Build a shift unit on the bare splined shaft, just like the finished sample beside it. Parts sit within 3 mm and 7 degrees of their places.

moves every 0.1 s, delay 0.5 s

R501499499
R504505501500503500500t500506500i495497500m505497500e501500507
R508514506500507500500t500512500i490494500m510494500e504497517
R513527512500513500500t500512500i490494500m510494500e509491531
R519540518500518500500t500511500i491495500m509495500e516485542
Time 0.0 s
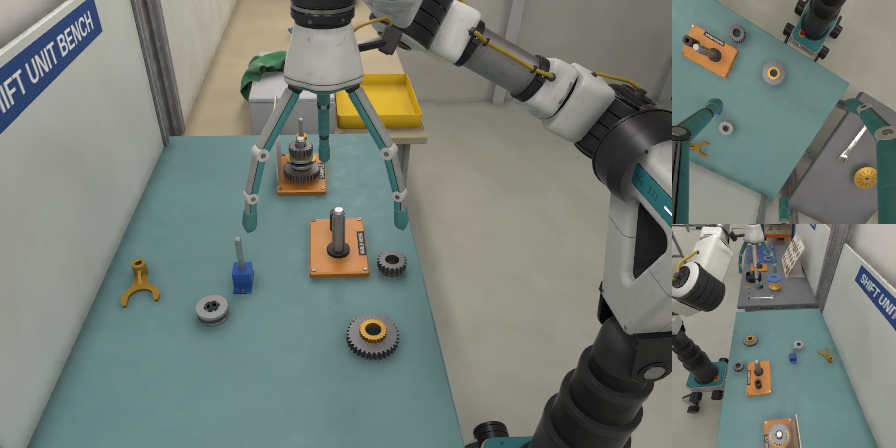C538 R497586376500600500502500400175t500404700i583548700m417548700e529553452

R522549523500523500500t500511500i490495500m510495500e518487547
R523555526500525500500t500511500i490495500m510495500e515497546
R523556526500526500500t500511500i491495500m509495500e511507543
R525556526500526499500t500501500i499499500m501499500e508513541
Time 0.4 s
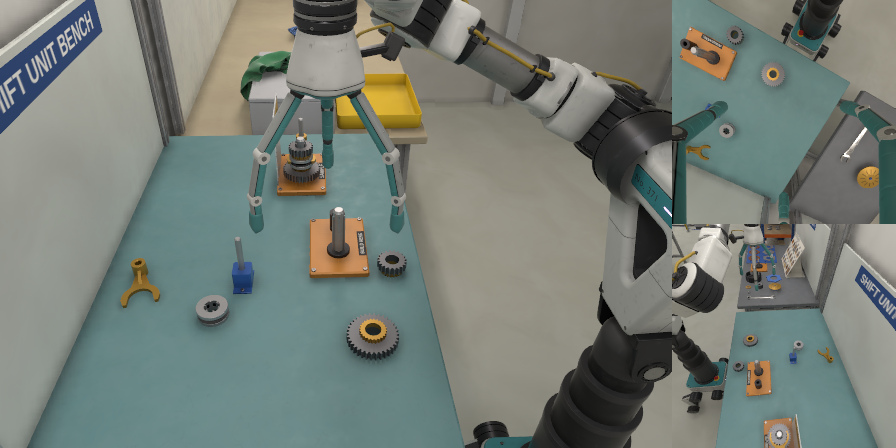C538 R498589377500600500496500400157t500415700i574542700m426542700e530552456

R526558525500526499500t500513501i484490501m516490501e506517538
R524562524500525499500t500502500i498499500m502499500e502526536
R521566521500523500500t500503499i498499499m502499499e499532533
R519569519500521500500e498533528
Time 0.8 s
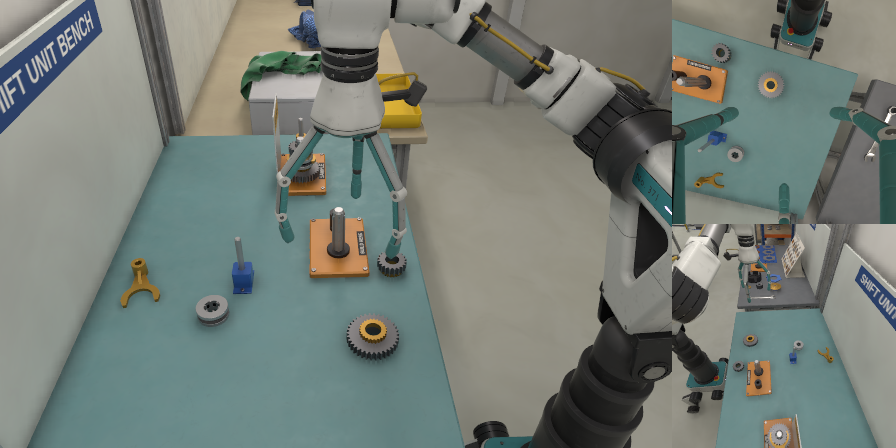C538 R506608386499600500467500405127t500431700i561536700m439536700e535550470

R516571515500517500500
R514572511500513500500
R510572506500509500500
R507570503e491536507
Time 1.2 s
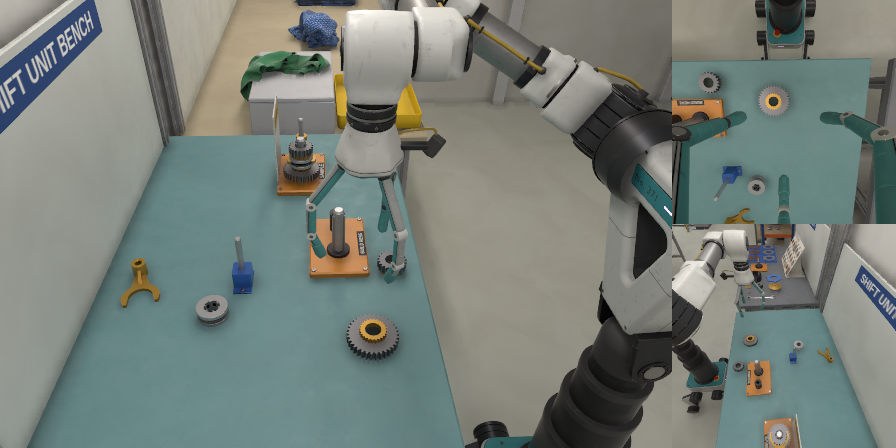C538 R512625393499600500446500416117t500435700i556532700m444532700e537556481

R505559502e493531505
R503545501e495524504
R502529501
R501515500
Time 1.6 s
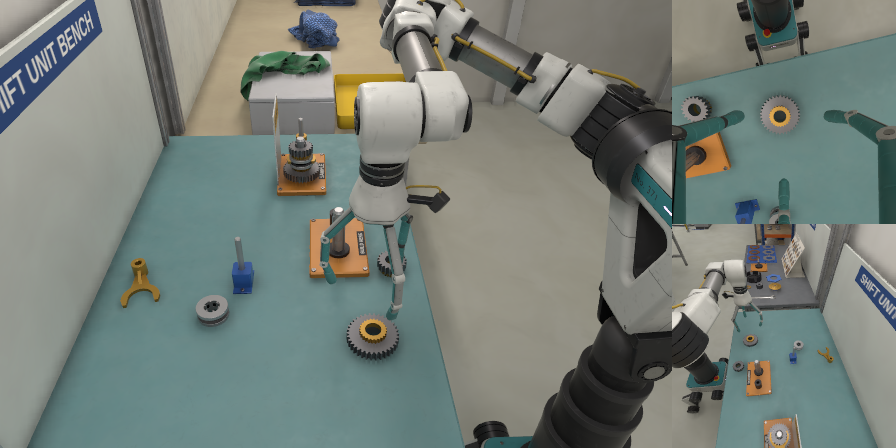C538 R516648398500600501433500426119t500435699i557533699m443533699e535567486

hold
hold
hold
hold
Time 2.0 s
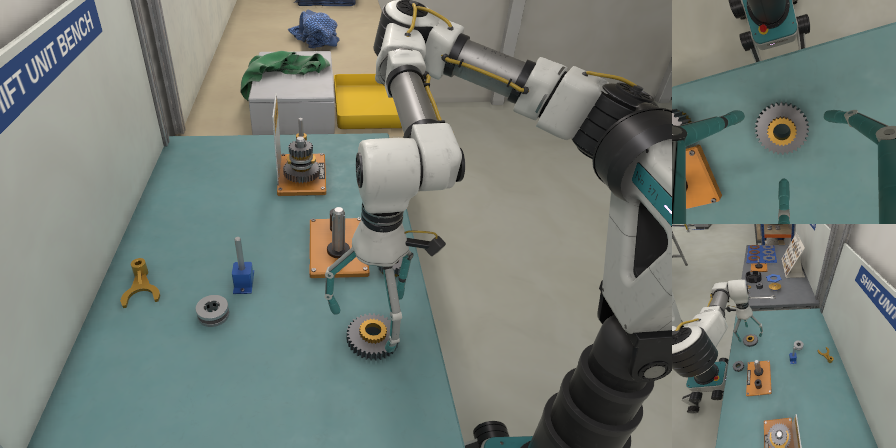C538 R517664398500600501431500427119t500435699i557533699m443533699e532575486

hold
hold
hold
R501498498
hold
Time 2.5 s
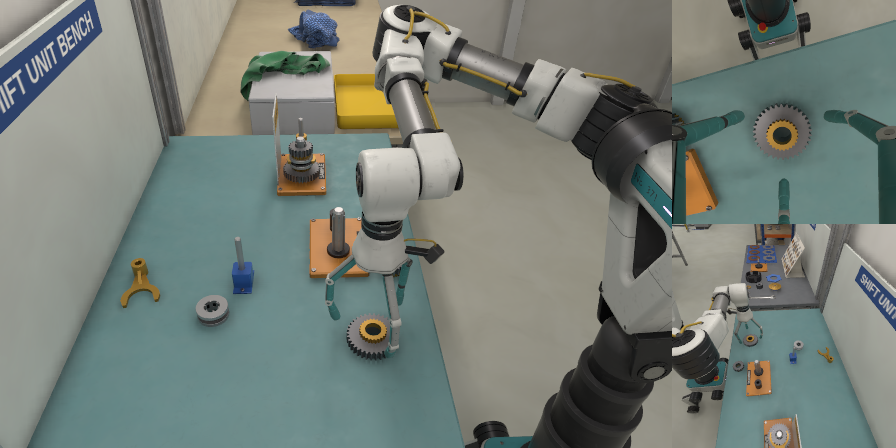C538 R517666398500600500431500427119t500435699i557533699m443533699e532576486

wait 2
R501500499
R502508500
R503517501
R502523502
R501523502
R501516501
hold
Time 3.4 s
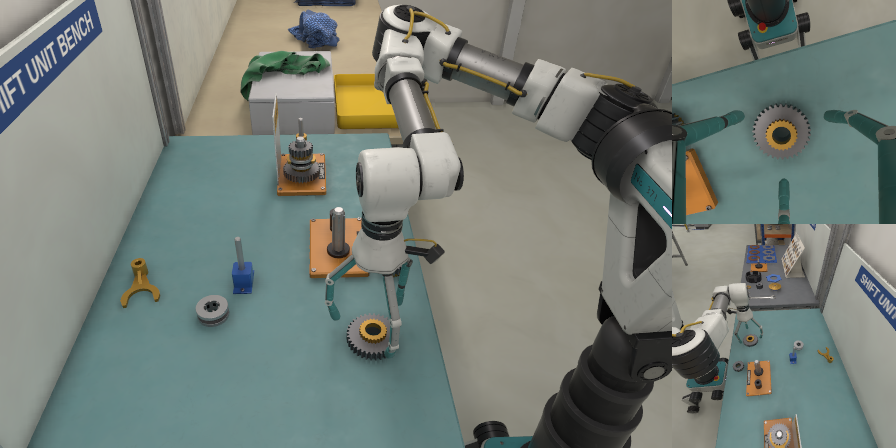C538 R517666398499600500431500427119t500435699i557533699m443533699e532576486

hold
hold
hold
Rt500504500i497498500m503498500
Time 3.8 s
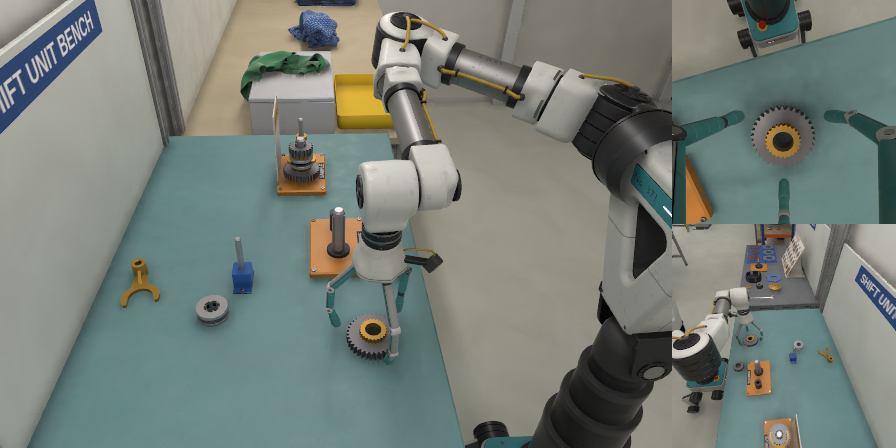C538 R517673399500600501431500427119t500435699i557533699m443533699e531580487

Rt500506500i495497500m505497500
Rt500506500
Rt500506500i495497500m505497500
Rt500506500i495497500m505497500
Rt500506500i495497500m505497500
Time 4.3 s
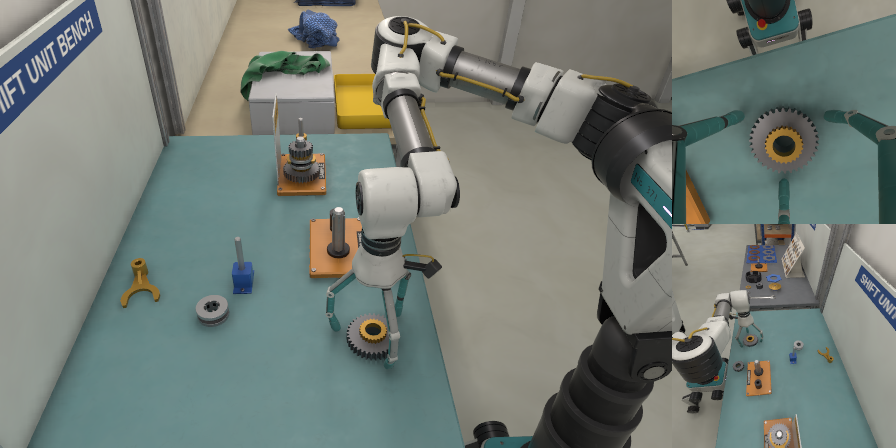C538 R517674399500600500431500427119t500435699i557533699m443533699e531581487

Rt500506500i495497500m505497500
Rt500505500i495497500m505497500
Rt500505500i495497500m505497500
Rt500505500i496497500m501500500
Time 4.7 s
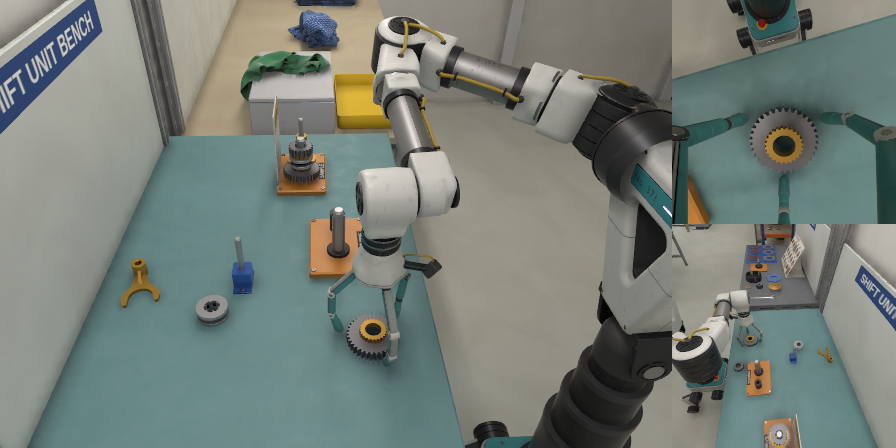C538 R517674399500600500431500427102t500444699i550529699m450529699e531581487

Rt500500501i496497500
Rt500514499i482489498m519489498
Rt500530494i463479491m539477491
Rt500543489i448470483m554469483
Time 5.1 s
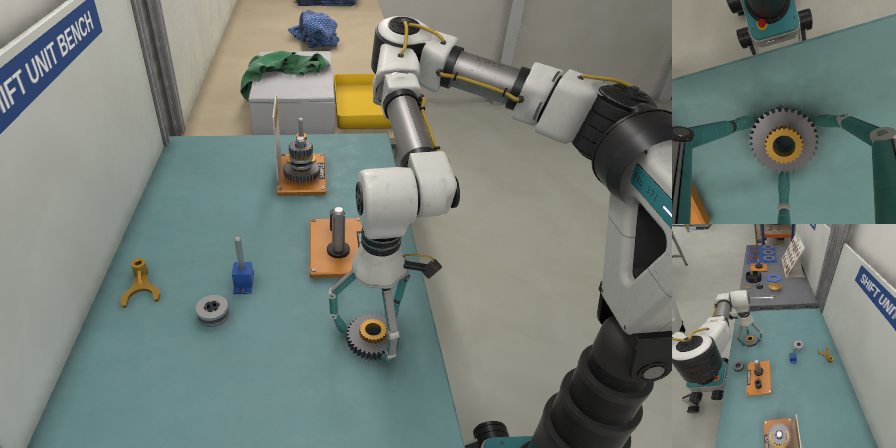C538 R517674399500600500431500427091t500450699i545526699m454527699e531581487

Ri448471483
Ri448472483m554469483
Rm554468483
R500498498
R500490498
R500482498
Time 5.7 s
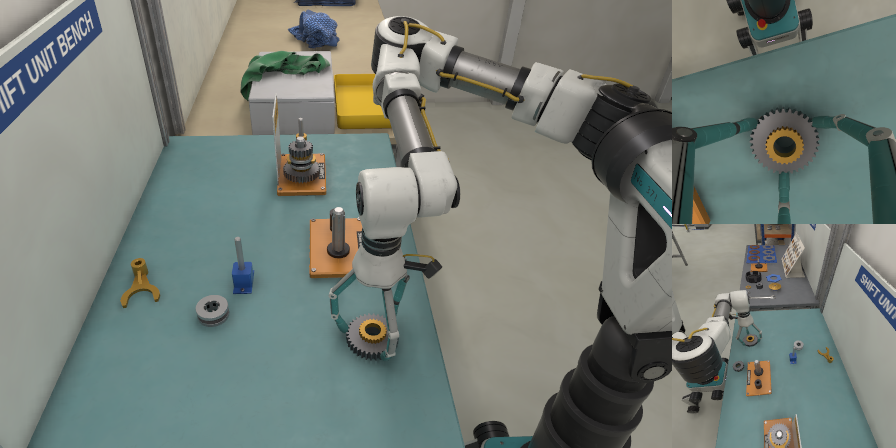C538 R517674399499600500431500427084t500455699i542523699m456526699e531581487

R500476498t500538490i447473482
R501475499
R501479499
Rt500537491m553468483e503490504
R501491499
hold
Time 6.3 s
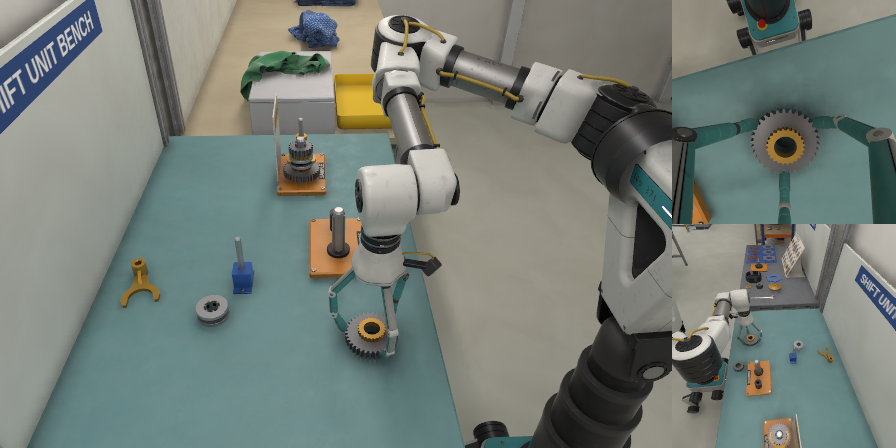C538 R517671399500600500431500427084t500455698i542524699m456527699e532579487

hold
hold
R502486499
R502474501500501500500
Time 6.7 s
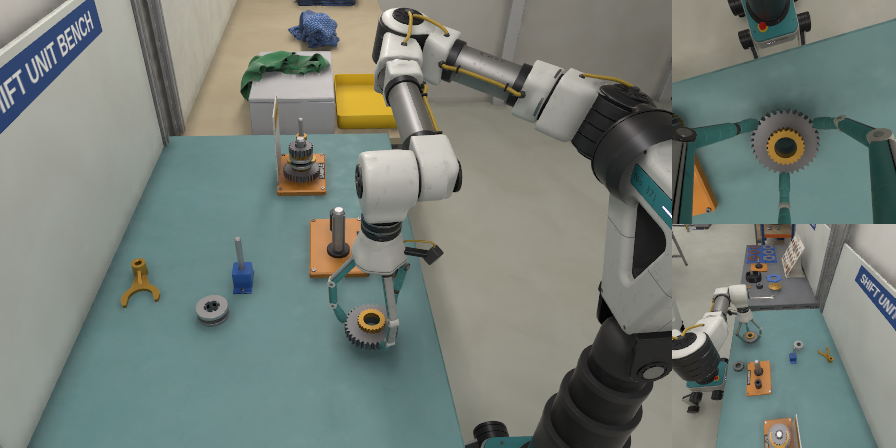C538 R517667399500600500431500427084t500456698i541525699m455527699e532577487

R500457506500502500500
R498446513500504500500i447473482m554469483e517474516
R494445525500507500500e524475526
R491450537500511500500e529481534
R488461550500514500500e533491541
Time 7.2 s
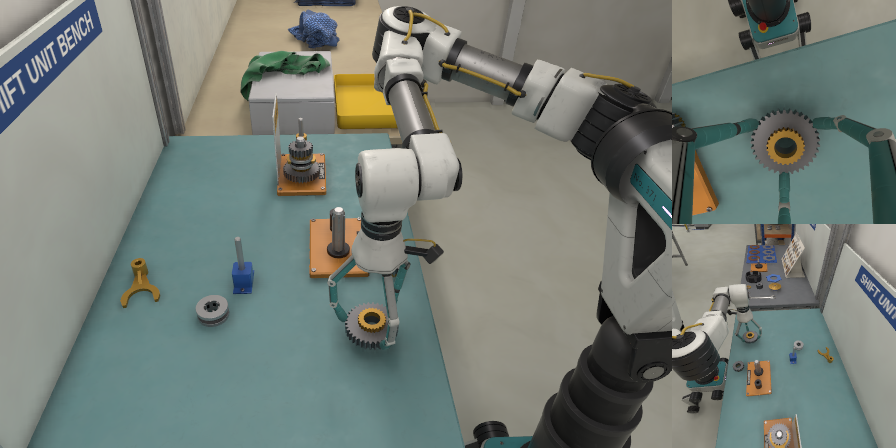C538 R517665399500600500431500427084t500456698i541525699m455527699e533575487

R485470558500516500500e535498543
R484476563501517500500e537503544
R484479564501518500500e537505541
R483478564501518500500i446474482m554470483e536507538
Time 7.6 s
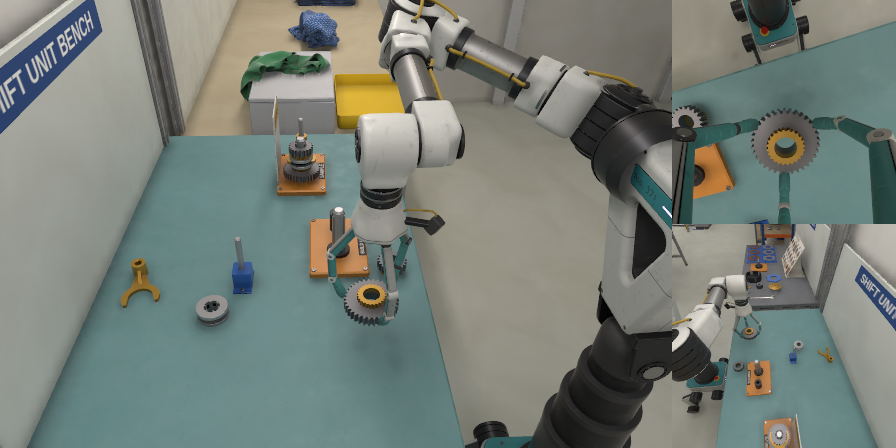C538 R515649406500600500426500432084t500456698i541525699m455527699e539568494

R483478564501518500500e535507534
R485479561501517500500e532507529
R487483556501516501500e529508525
R490493544501513501500e522509519
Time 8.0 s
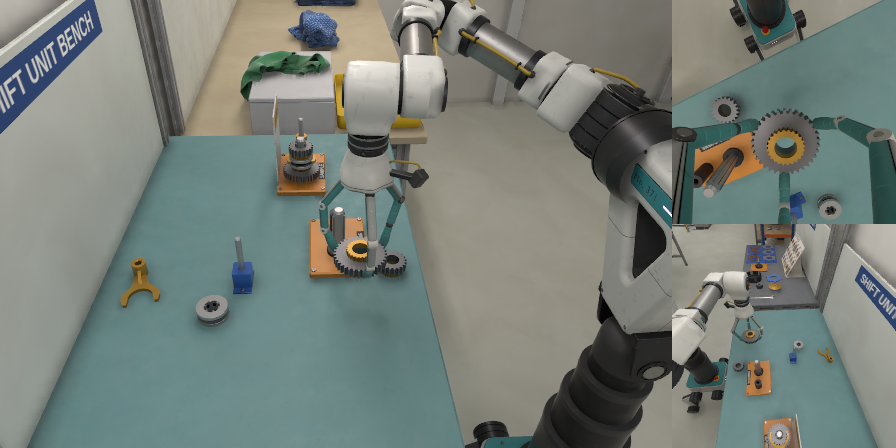C538 R510641425500600500416500446084t500456698i541525699m455527699e550568507

R493503531501509501500e516510514
R496511516501505500500e508509508
R498513506
R500508501
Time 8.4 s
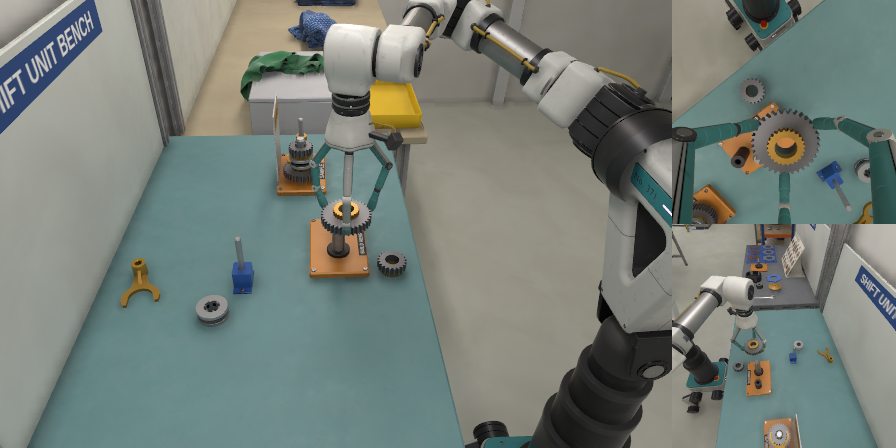C538 R505636443500600500408500461084t500456698i541525699m455527699e560570517

Rt500535492i446475482m555471483
R502499499
hold
hold
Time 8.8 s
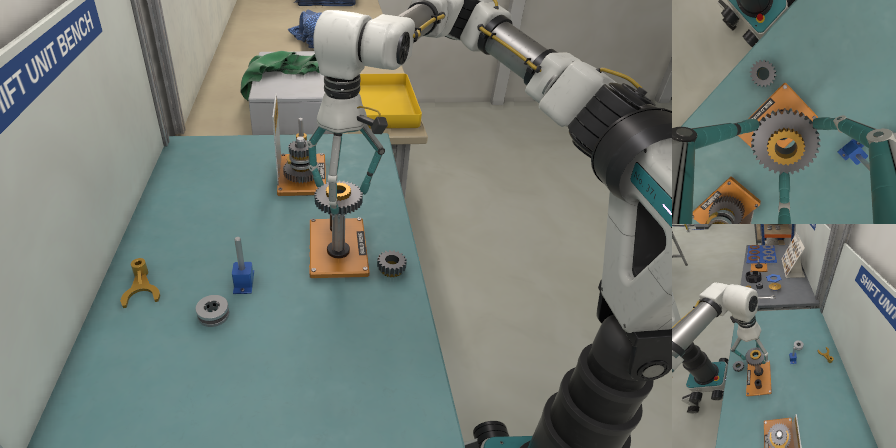C538 R503638453500600500404500471084t500456698i541525699m455527699e564572520

hold
R503499500
R504502501
R504507501
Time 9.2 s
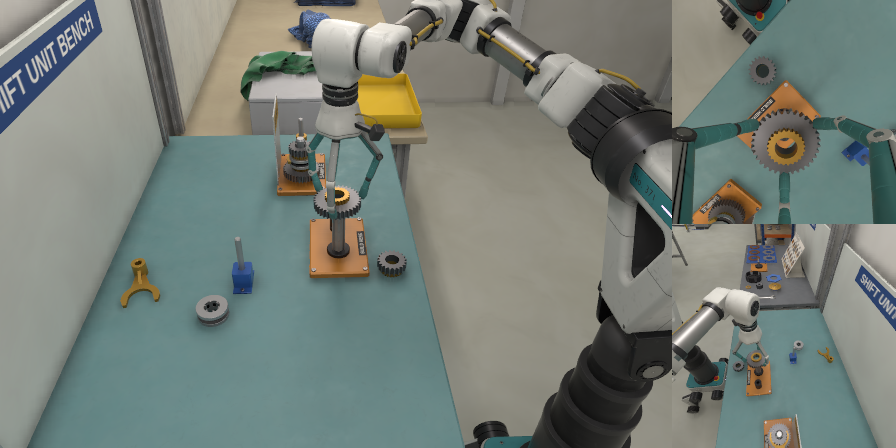C538 R503641453500600501404500471084t500457698i541526699m455527699e564573520

R504510500
R503511499
R502511499
R502507499
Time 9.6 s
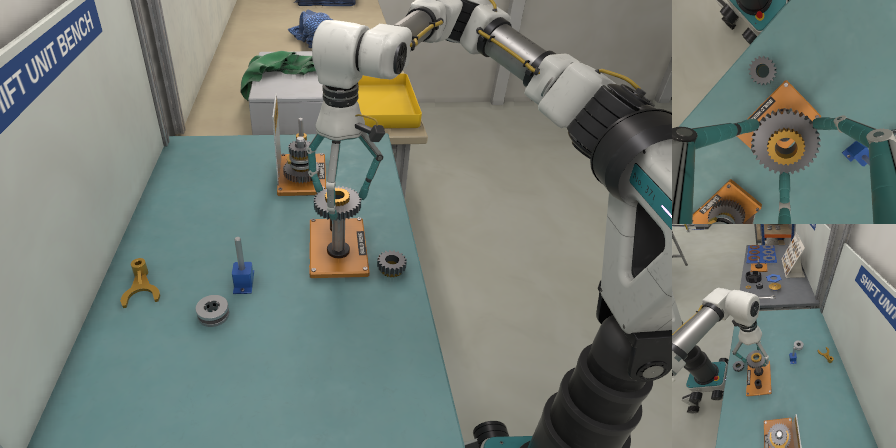C538 R503642454500600501404500471084t500457698i541526699m455527699e564574520

Rt499534493i445476482m556472483
hold
R502497499
hold
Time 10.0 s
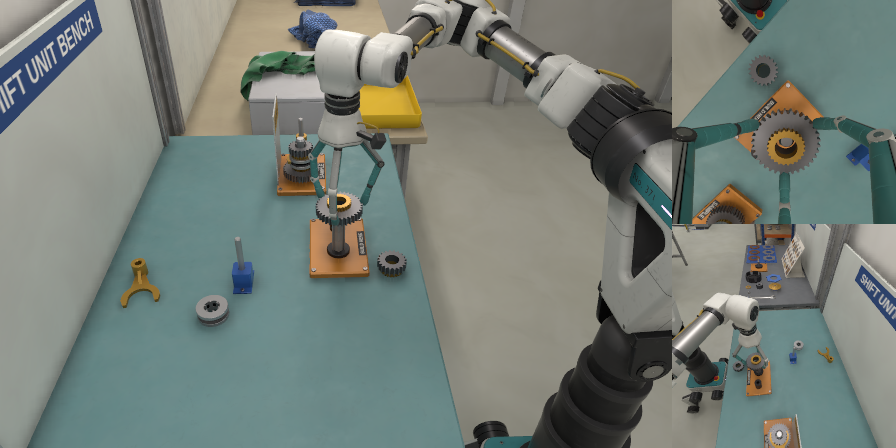C538 R503646454500600501404500471084t500457698i541526699m455527699e564575521

hold
R501507499
R502518499
R502531499
R502537498t499532493e499515503
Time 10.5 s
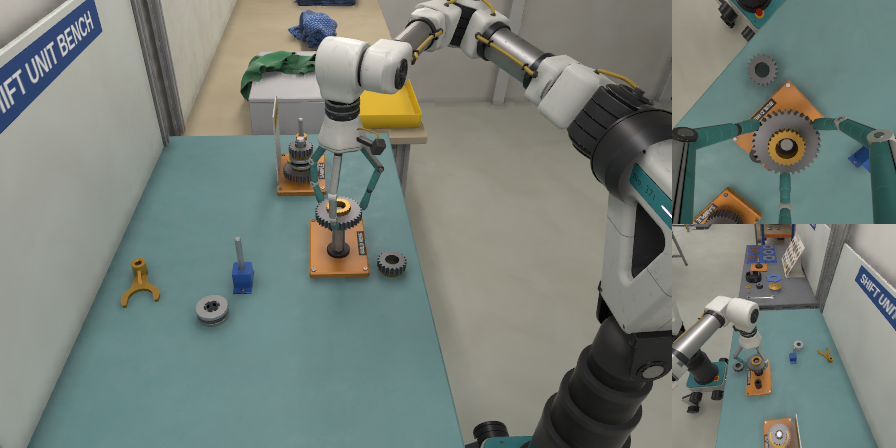C538 R503647454500600501404500471084t500457698i541526699m455528699e564576521

R501538498e499514502
R502534499e499512502
R502527499e500511502
R502518499e501508502
R502509499e501505502
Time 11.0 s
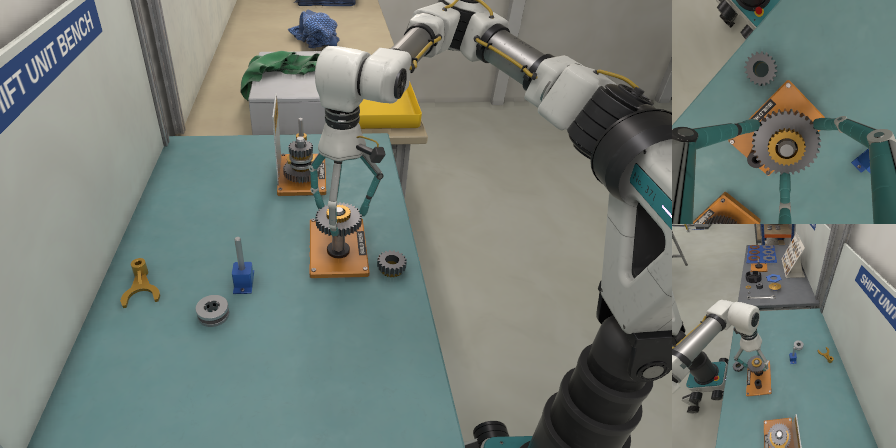C538 R503654454500600501404501471084t500457698i541526699m455528699e564580522

Re502503501
Rt499531494i445476482m557472482
hold
hold
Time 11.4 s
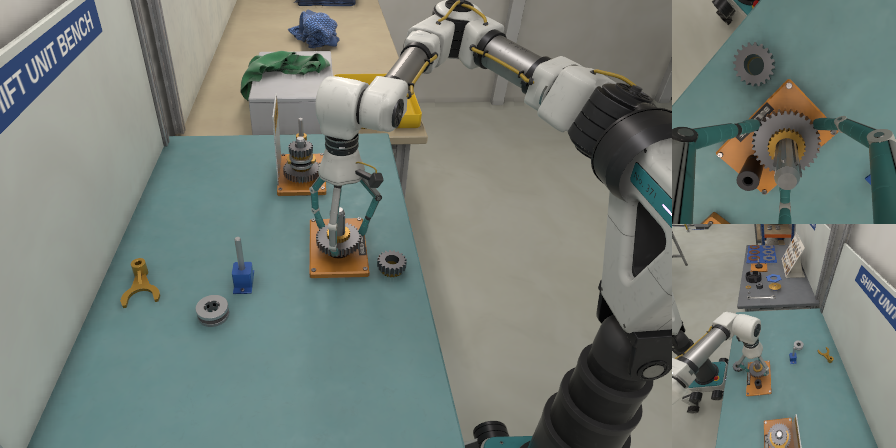C538 R504667454500600501404501471084t500457698i541526699m455528700e563583522

hold
R501500499t499523496i458481489m544479489
Rt500508499i485494498m515493499
R501499499t500499500i501500500m499500500
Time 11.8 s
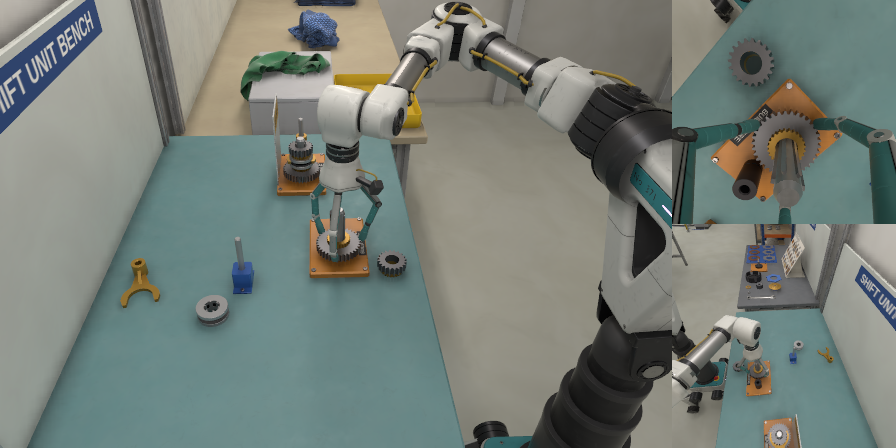C538 R504668454500600501404500471084t500457698i541526699m455528699e563583522

R501496499t500499500i501501500m499501500
R501487499t500498500i501501500m499501500
R501476499t500498500i501501500m499501500
R501464499t500493500i504502500m496502500
R500457499t500486501i509504500m491504500
R499455497i508502500m493503500e502483498
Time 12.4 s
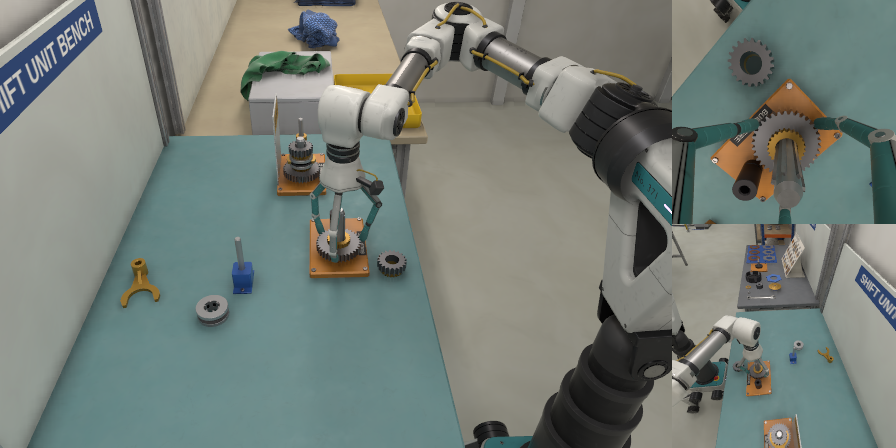C538 R504667454500600501404500471089t500455698i543528699m452530699e563583522

R496454495m497500500e500481496
R492456491500501500500t500498500m501498500e494480491
R485458487m503498500
R474462479500502500500m503498500
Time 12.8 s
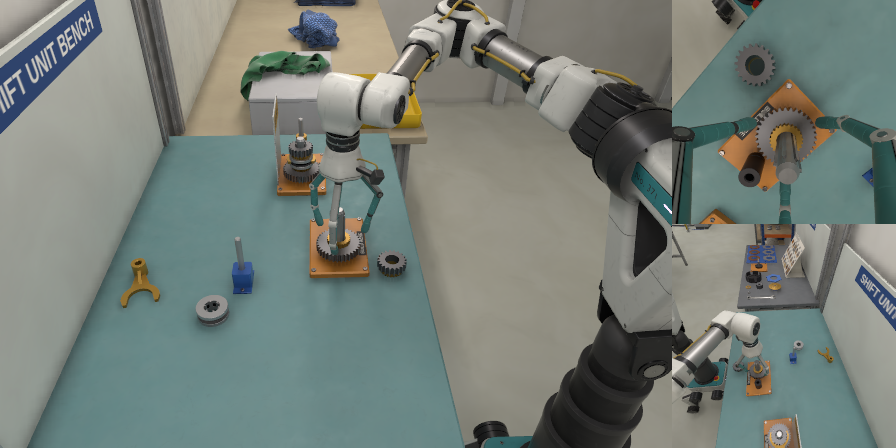C538 R503657454500600501404500471105t500444699i549530699m446532699e564581522

R463468471
R452480465500502500500
R445491461500502500500e456489454
R441500458500503500500e454494449
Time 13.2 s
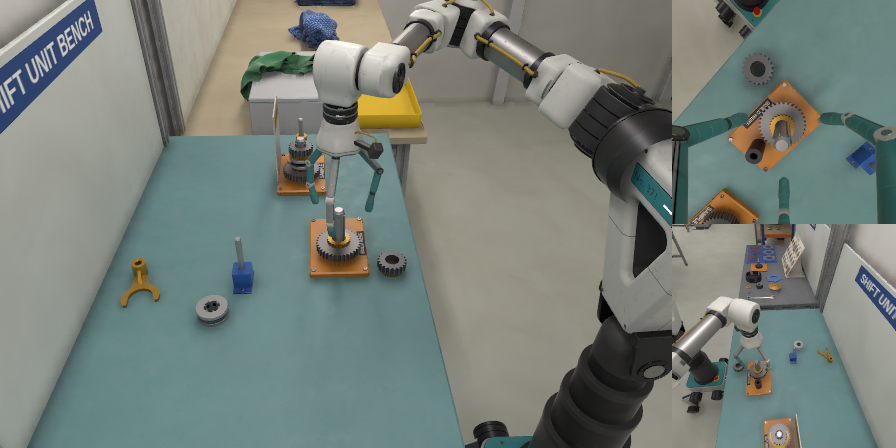C538 R501645452500600501404500472109t500440699i552530699m446531699e562574519

R439505457500503501500e455499446
R439508457500503501500e457503443
R439511457500503501500e460507440
R440513457500503502500e462510437
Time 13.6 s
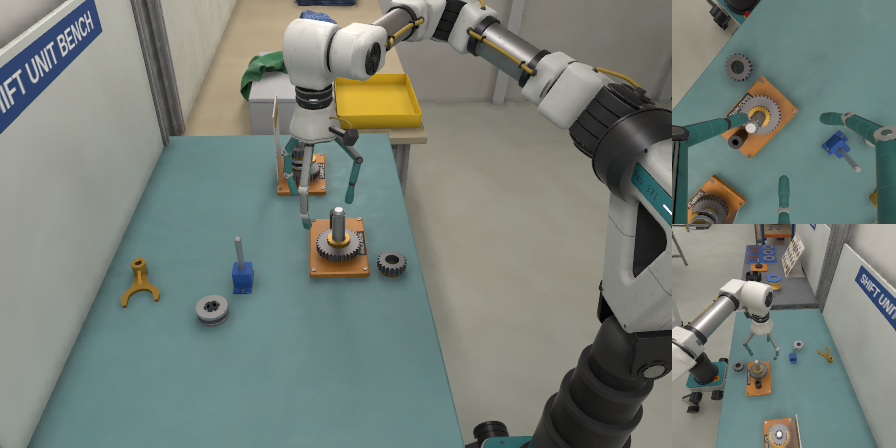C538 R487638442500600500404500474108t500440699i552530699m447530699e550569508

R441516457500503502500e464513433
R447525460
R454536465500502502500
R467549474
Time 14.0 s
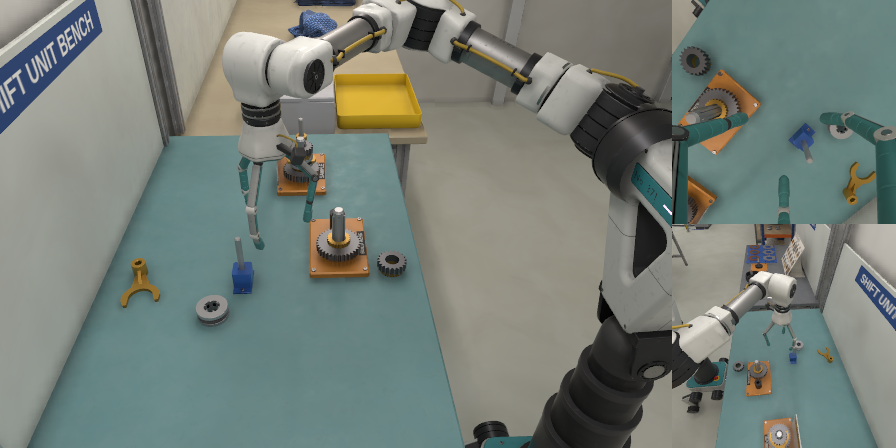C538 R468640429501600500403501477108t500440699i552530699m447530699e536569490

R479555483
R491549491
R498538496e495520494
R501522498
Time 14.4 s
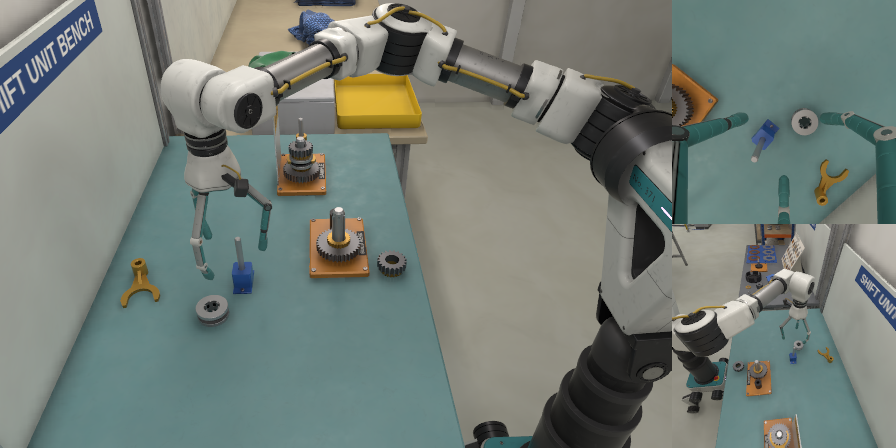C538 R450647417501600500402501480108t500440699i552530699m447530699e525574469

hold
R502504499
hold
hold
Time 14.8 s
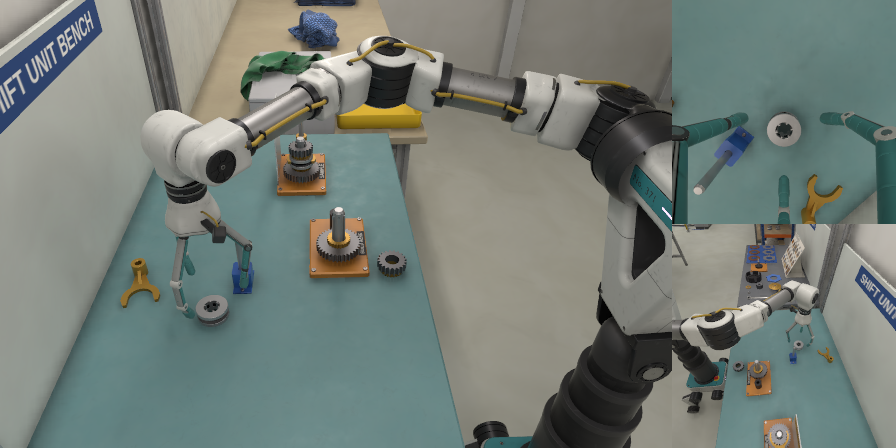C538 R444663413500600500402500480108t500440699i552530699m447530699e522583463

hold
R501508501t500504500i497498500m503499500
R501518503t500509500i492495500m507496500
R501523503t500502500i498499500m501499500
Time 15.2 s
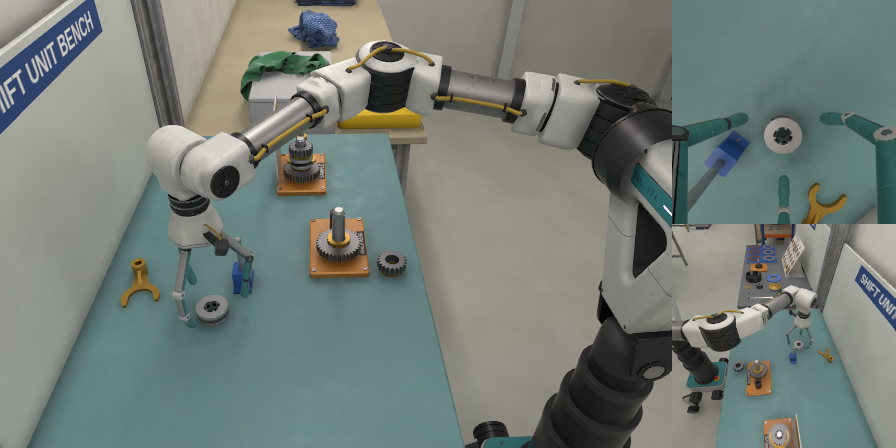C538 R444666413499600500402499480108t500440699i552530699m447530699e522584463

R501522501t500511499i486491499m514491499
R502514500t500503500i498499500m502499500
R502507499t500505500i497498500m504498500
Rt500500501i502501501m499501501
hold
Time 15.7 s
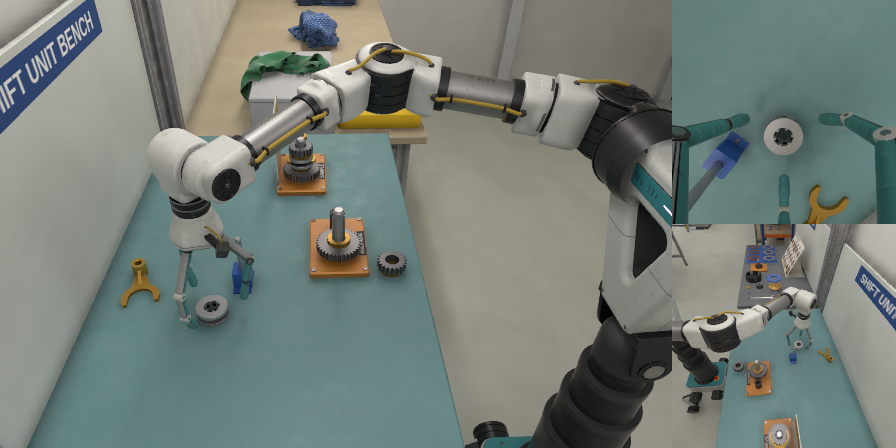C538 R444670413499600500402500480096t500446699i547527699m452528699e522586463

hold
R501499499t500503500i498499500m502499500
Rt500505500i496498500m504498500
Rt500505500i496498500m504498500
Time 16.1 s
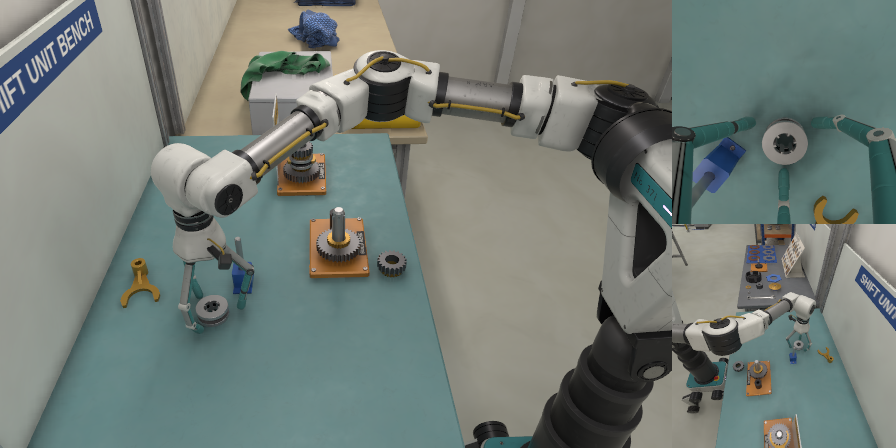C538 R444675414499600500402499480086t500451699i542524699m457525699e522588463

Rt500505500i496498500m504497500
Rt500505500i496497500m504497500
Rt500505500i496497500m505497500
Rt500505500i496497500m505498500
Rt500505500i495498500m505498500
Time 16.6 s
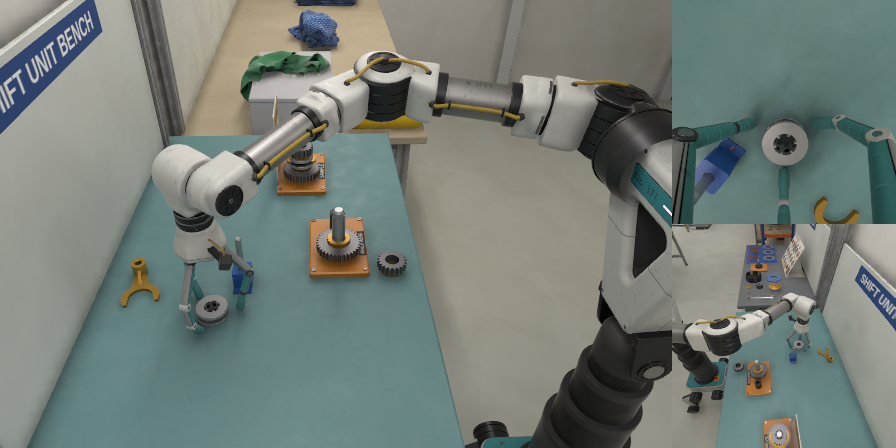C538 R444675414499600500402499480077t500456700i539523700m461523700e522588463

Rt500505500i495498500m505497500
Rt500505500i495498500m505497500
Rt500505500i495497500m505497500
Rt500505500i495497500m505497500
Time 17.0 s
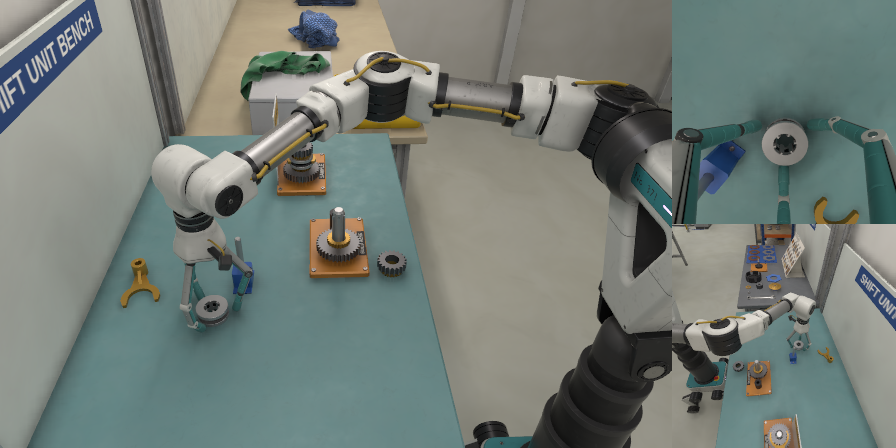C538 R444675414499600500402499480065t500462700i535519700m466520700e522588463

Rt500505500i495497500m505497500
Rt500508498i491494497m510494497
hold
Ri491494497m510494497
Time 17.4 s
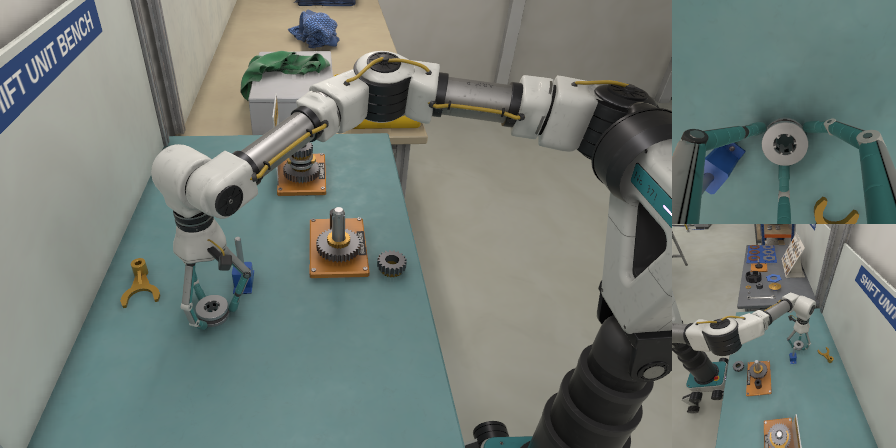C538 R444675414499600500402499480052t500469700i529517700m472517700e522588463

Rt500508498i490494498m510494497
Rt500509498i489493497m512493497
Rt500511498i487493497m513493497
Rt500512497i486492496m514492496
Rt500513497i484491496m516491496
R501497499t500514496i483490495m517490495
R502490499t500515496i482489495m519489495
R502482499t500516496i480488494m520488494
R501477499i479487493m521487493
R501476499t500517495i477486492m523486492
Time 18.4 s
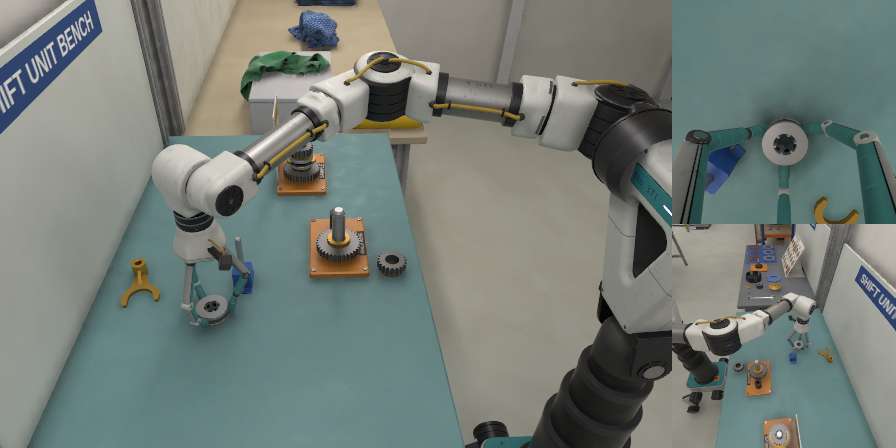C538 R444675414499600500402499480047t500471699i526515699m474515699e522588463

R501482500t500518495i476485492m524485492
R501489500t500519494i474485491m525484491
Rt500520494i473484491m527484490
Rt500521494i472483490m528483490
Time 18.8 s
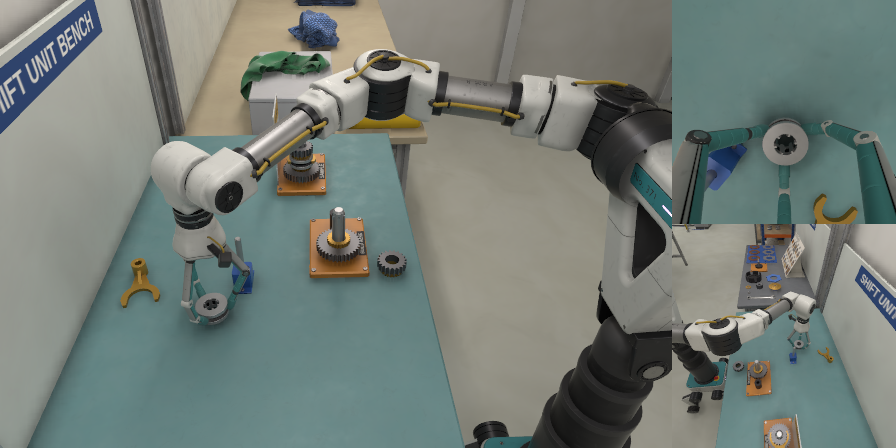C538 R444671414499600500402499480046t500472699i526516699m474515699e522587464

Rt500522494i470482489m530482489
Rt500523493i469481488m531481488
R501495499t500524493i468480488m532480487
R502485499t500525492i466480487m534480486e499493496
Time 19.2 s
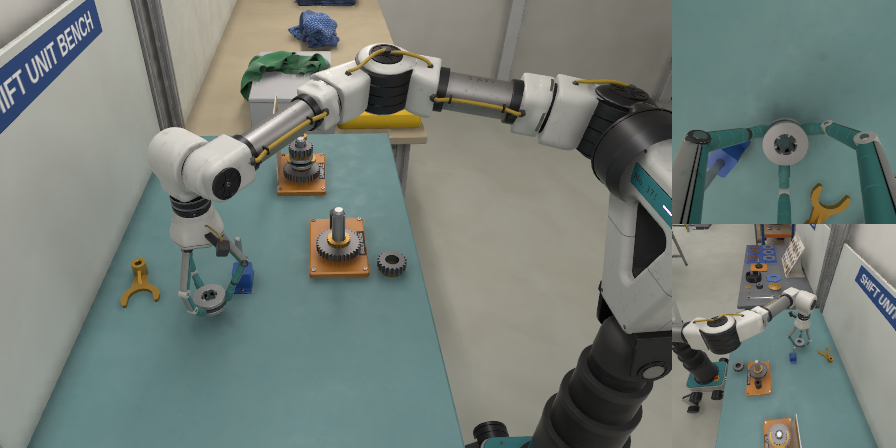C538 R444668414499600500402499480045t500473698i526516699m475515699e522585464

R503472500t500526492i465479486m535479486e500486497
R506455503t500527491i464478485m536478485e503478502
R512443506500499500500t500528491i462478484m537477484e507473510
R523440515500498500500i461477483m539476483e512469524
R536445523500497500500t500529490i460476483m540476482
